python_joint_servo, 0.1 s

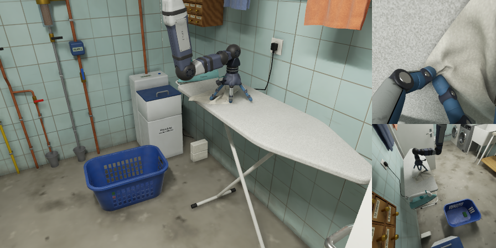R joints 10 1 107 0 -108 -54, 304 -51 896, 0 0 -100, 71 70 0, 0, tips 0 -7 148, 102 0 139, 0 8 148, -102 0 139. Torso joints 667. Base. Camera -684 -971 1466, 53 71 -47, 79 -61 -2
arm.servo_j([0.168, 0.025, 1.867, -0.002, -1.888, -0.944])
arm.gripper.move(0.000)
arm.move_thumb(0.000, -0.007, 0.148)
arm.move_index(0.102, 0.000, 0.139)
arm.move_middle(0.000, 0.008, 0.148)
arm.move_ring(-0.102, 0.000, 0.139)
torso.move(0.667)
base.move(0.000, 0.000, 0.000)

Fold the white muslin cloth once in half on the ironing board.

arm.servo_j([0.169, -0.014, 1.949, -0.004, -1.892, -0.944])
arm.move_thumb(0.000, 0.002, 0.143)
arm.move_index(0.098, 0.000, 0.142)
arm.move_middle(0.000, -0.006, 0.141)
arm.move_ring(-0.097, 0.000, 0.142)
